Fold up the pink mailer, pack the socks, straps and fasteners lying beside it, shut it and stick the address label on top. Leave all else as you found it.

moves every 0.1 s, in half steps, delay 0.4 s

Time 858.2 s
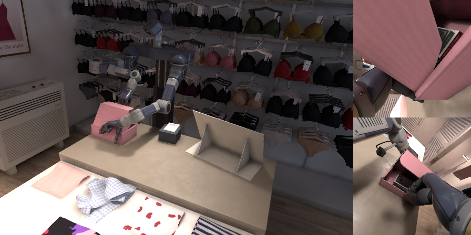C524 R427664637494599491457490410000t515549622i524551626m504546623r490542558l478541553e366605685 L411687581457585470581522446096t515512623i524396625m506394625r490460566l479461560e489657646

R485520473495500503500i498484493
R483518472496500501500t501518491i501482493m499493496e496506505
R484512478t500514494i499485495m499496498l500499501e499502504
R492504491t499508497i496491497m498498499r500500501e502500501 Lt501500500
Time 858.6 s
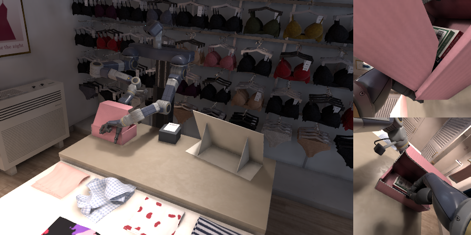C524 R425671632489598481458478412000t516550622i520555627m506546623r490542557l478542551e367610684 L411687581457585470581522446096t514512623i524396625m506394625r490460566l479461560e489658645

R500500500t499507497i497491496m499499499r500499502l501499502
Rr500499502l501499502
Rt501512495i497489496m500496498 Lt499500500
Rt501518491i495485494m499493496 Lt499500500
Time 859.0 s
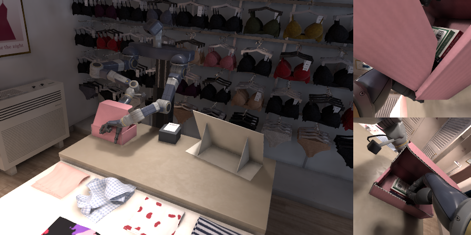C524 R422674626488597479458476413000t517549623i525553627m507546623r490542557l478541552e367612685 L411687581457585470581522446096t515512623i524396625m506394625r490460566l479461560e489657646

Rt501516492i495487494m499494496r500501499l500501499
Rt500510496i497490496m499497499 L501496502
Rt500513494i497487495m499496498
Rt501516492i496486494m499494497
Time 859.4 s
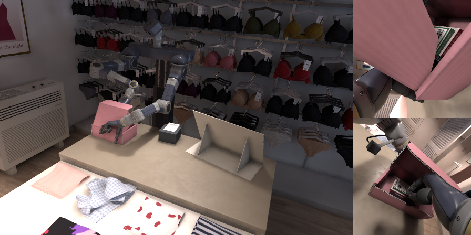C524 R422674626489597479458476413000t517549622i525553626m506546623r490541559l479540554e367612685 L411687581457585469581522446096t516512623i524396625m506394625r490460566l479461560e489657646

Rt501514493i496488495m500495497
Rt502515493i497487495m500495497
Rt502516492i497486494m500494496
Rt501513494i496488495m499496497
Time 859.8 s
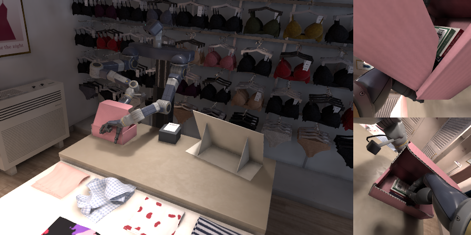C524 R422674626489597479458476413000t516549622i524553626m505546623r490542558l478541553e367612685 L411687581457585469581522446096t515512623i524396625m506394625r490460566l479461560e489657646

Rt500511495i496490496m499497498
Rt500512494i496489495m499496498
Rt502518491i496486494m500494497
hold
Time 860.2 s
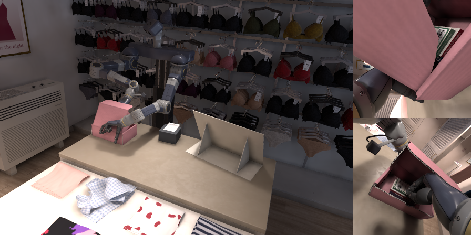C524 R422674626489597479458476413000t517549622i526552626m507546623r490542558l478541553e367612685 L411687581457585469581522446096t515512623i524396625m506394625r490460566l479461560e489657646

Rt501516492i495487495r500500499
Rt499511495i495490496m499497498
Rt499508497i496490497m499498499r499500500
Rt499509496i496489496m499497499r500500501l500499501
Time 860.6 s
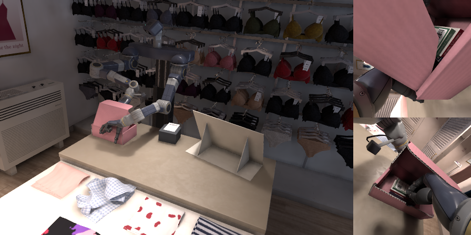C524 R422674626489597479458476413000t517550622i526552626m506546623r490542558l478541553e367612685 L411687581457585469581522446096t515512623i524396625m506394625r490460566l479461560e489657646

hold
Rt499505498i497491497m499500500r500499501
Rt500507497i498491496m500500499r500499501l501500501
Ri498490496m500499499
Rt501511495i497489495m500497498
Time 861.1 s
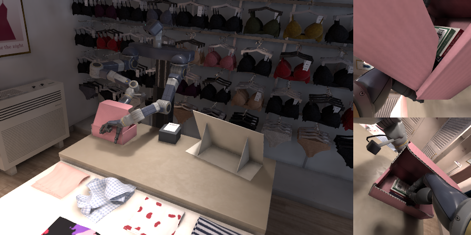C524 R422674626489597479458476413000t517549623i525553627m506545623r490542558l478541553e367612685 L411687581457585469581522446096t515512623i524396625m506394625r490460566l479461560e489657646

Rt501515492i495487494m499495497
Rt501516492i495488495r500501499l500500499
Rt502519490i495486494m500493496r500501498l500501499
Rt503521489i495484493m500492496l500501498
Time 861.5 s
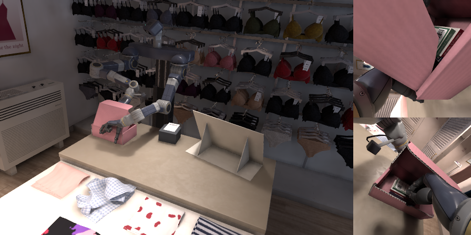C524 R422674626489597479458476413000t517549622i525552626m506546623r490541560l479540554e367612685 L411687581457585469581522446096t515512623i524396625m506394625r490460566l479461560e489657646

Rm501493496r500501498
Ri498482492l500501498
Rt504517491i503480492m500499499
Rt504516492i503481493m500499500
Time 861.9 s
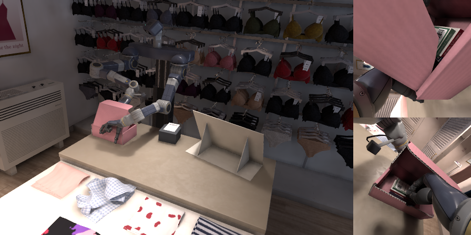C524 R422674626489597479458476413000t514552621i524552626m504544621r490542558l479541553e367612685 L411687581457585469581522446096t515512623i524396625m506394625r490460566l479461560e489657646

Rm500499500l500499501
Rt502514493i495487495
Rt501511495i496489496m500499500
Rt501510495r500499501
